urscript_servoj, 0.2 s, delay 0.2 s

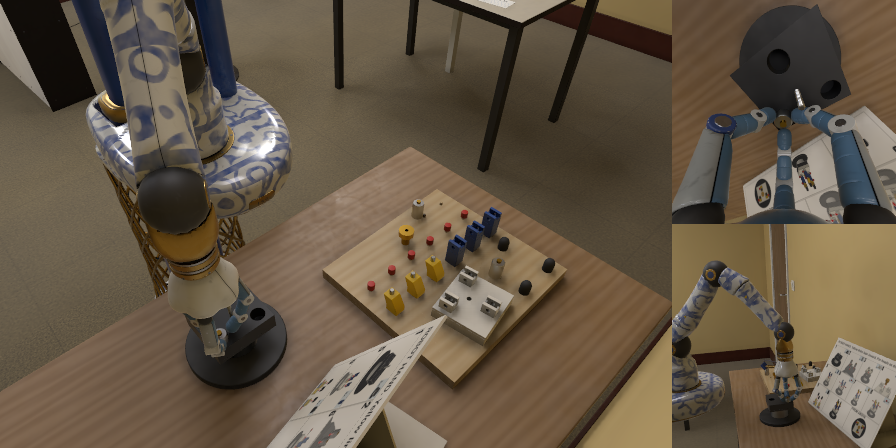R joints 24 29 -3 108 3 43 -55, 461 -194 95, 1 0 -100, 89 45 1, 21, tips 0 -19 145, 16 9 145, -16 10 145. Torso joints 571. Base. Camera 873 -322 704, -54 45 -71, 66 75 -2
servoj([0.4113, 0.5076, -0.0534, 1.8811, 0.0464, 0.7444, -0.9557])
rq_move(217)
set_thumb([0.000, -0.019, 0.145])
set_index([0.016, 0.009, 0.145])
set_middle([-0.016, 0.010, 0.145])
set_torso([0.571])
set_base([0.000, 0.000, 0.0000])

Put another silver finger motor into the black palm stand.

servoj([0.4145, 0.4973, -0.0508, 1.8751, 0.0497, 0.7661, -0.9587])
rq_move(208)
set_thumb([0.000, -0.022, 0.146])
set_index([0.020, 0.011, 0.146])
set_middle([-0.020, 0.012, 0.146])
